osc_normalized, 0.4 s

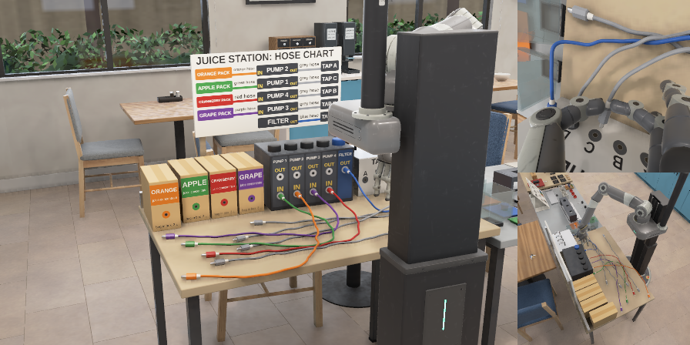R 561 -306 866, 7 -29 -95, -26 92 -30, 7, tips 0 -10 158, 30 97 176, 0 20 161, -30 95 176. Base. Camera -1181 764 1508, 92 -28 -29, -30 -96 -2

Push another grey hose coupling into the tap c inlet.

[0.068, 0.005, -0.040, 0.001, 0.008, 0.005, 1.00, 0.000, 0.000, 0.000, 0.000, 0.000, 0.000, 0.000, 0.000, 0.000, 0.000, 0.000, 0.000, 0.000, 0.000, 0.000]
